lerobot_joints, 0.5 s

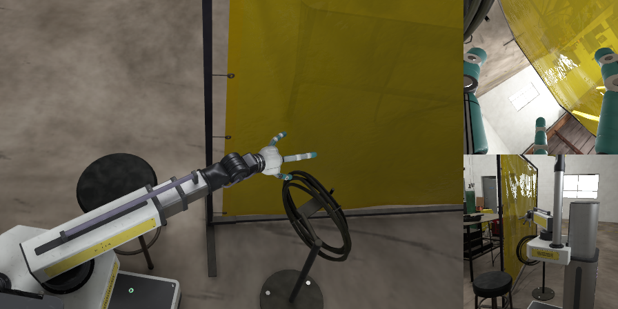R joints 52 54 54 -2 -24 -19, 527 -608 979, 56 -73 -40, 52 -7 85, 142, tips 0 -82 147, 71 41 147, -71 41 147. Torso joints 597. Camera -366 -501 2379, 52 6 -85, 16 -99 3
{"j1.pos": 51.6, "j2.pos": 53.9, "j3.pos": 53.9, "j4.pos": -2.0, "j5.pos": -23.5, "j6.pos": -19.4, "grip.pos": 100, "thumb_x.pos": 0.0, "thumb_y.pos": -81.8, "thumb_z.pos": 146.7, "index_x.pos": 70.8, "index_y.pos": 40.8, "index_z.pos": 146.7, "middle_x.pos": -70.7, "middle_y.pos": 40.8, "middle_z.pos": 146.7, "t1.pos": 597.2}

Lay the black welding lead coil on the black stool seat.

{"j1.pos": 51.6, "j2.pos": 54.0, "j3.pos": 54.0, "j4.pos": -2.0, "j5.pos": -23.7, "j6.pos": -19.4, "grip.pos": 100, "thumb_x.pos": 0.0, "thumb_y.pos": -81.8, "thumb_z.pos": 146.7, "index_x.pos": 70.7, "index_y.pos": 40.8, "index_z.pos": 146.8, "middle_x.pos": -70.7, "middle_y.pos": 40.8, "middle_z.pos": 146.8, "t1.pos": 539.4}
